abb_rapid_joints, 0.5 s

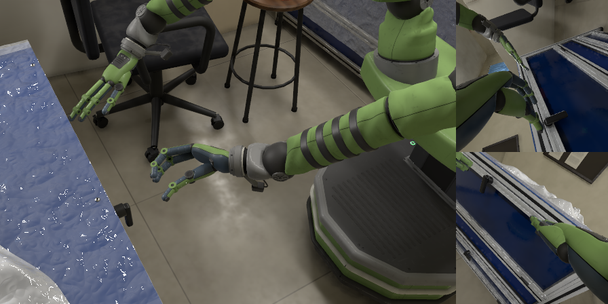R joints 0 58 -41 70 92 42 -107, 836 -417 685, 25 9 -97, 90 34 26, 31, tips 62 122 85, 27 162 112, 4 173 119. L joints -13 63 6 85 -24 -34 -89, 853 -84 761, 96 0 -26, 0 100 0, 41, tips 15 -13 147, 23 -69 144, 6 -70 143. Torso joints 279. Camera 1079 485 1574, -36 -54 -76, -86 51 5
T_ROB_R: MoveAbsJ [0.5,58.3,-40.5,69.9,92.0,41.7,-107.4], vmax, fine, tool0;
T_ROB_R: g_MoveTo 30.8;
T_ROB_R: Set_thumb [62.3,122.1,84.7];
T_ROB_R: Set_index [26.8,162.5,112.0];
T_ROB_R: Set_middle [4.4,173.3,119.1];
T_ROB_L: MoveAbsJ [-12.5,62.5,6.2,85.2,-24.5,-34.3,-89.3], vmax, fine, tool0;
T_ROB_L: g_MoveTo 41.1;
T_ROB_L: Set_thumb [14.8,-13.3,146.8];
T_ROB_L: Set_index [22.8,-68.7,143.7];
T_ROB_L: Set_middle [6.1,-70.0,143.5];
Set_torso [279.4];

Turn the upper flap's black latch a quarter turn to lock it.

T_ROB_R: MoveAbsJ [0.3,58.4,-40.7,69.6,91.7,41.5,-106.5], vmax, fine, tool0;
T_ROB_R: g_MoveTo 32.3;
T_ROB_R: Set_thumb [62.4,122.1,84.7];
T_ROB_R: Set_index [27.0,161.9,111.7];
T_ROB_R: Set_middle [1.5,177.1,114.4];
T_ROB_L: MoveAbsJ [-8.5,75.9,9.2,64.2,-37.3,-27.3,-81.1], vmax, fine, tool0;
T_ROB_L: g_MoveTo 30.1;
T_ROB_L: Set_thumb [14.8,-20.4,146.4];
T_ROB_L: Set_index [22.8,-63.0,142.7];
T_ROB_L: Set_middle [6.0,-63.5,143.1];
